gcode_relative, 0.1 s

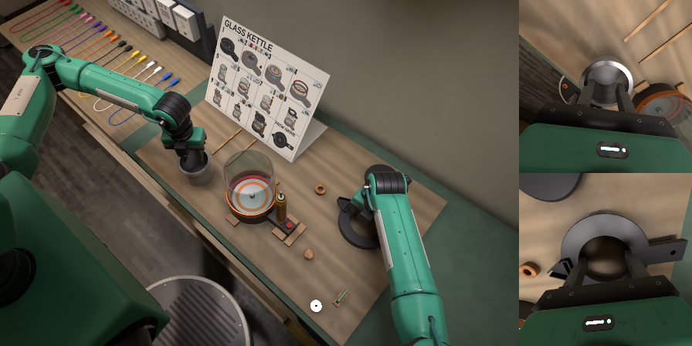R 649 -305 31, 1 0 -100, -6 -100 0, 73. L 463 189 106, 0 -1 -100, 59 -81 0, 40. Base. Camera 217 -350 916, 35 37 -86, 65 -75 -6

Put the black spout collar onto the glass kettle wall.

T1 G91 G1 X0.0 Y-0.3 Z3.0 A0.0 B0.0 C0.0 S79.6
